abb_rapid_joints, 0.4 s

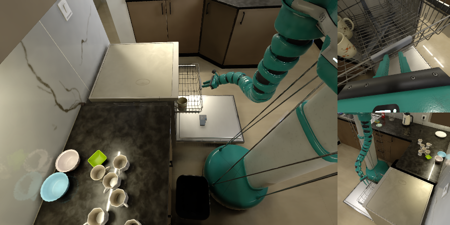R joints 75 1 11 17 78 -20 93, 289 -592 652, 74 -26 -62, -33 -95 1, 26. Torso joints 739. Camera 494 343 1668, 7 -54 -84, -100 -3 -6
MoveAbsJ [74.7,1.0,11.0,17.4,77.6,-19.7,93.0], vmax, fine, tool0;
g_MoveTo 26.1;
Set_torso [739.2];

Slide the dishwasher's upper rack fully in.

MoveAbsJ [70.7,1.9,4.8,15.8,75.8,-16.3,88.9], vmax, fine, tool0;
g_MoveTo 26.4;
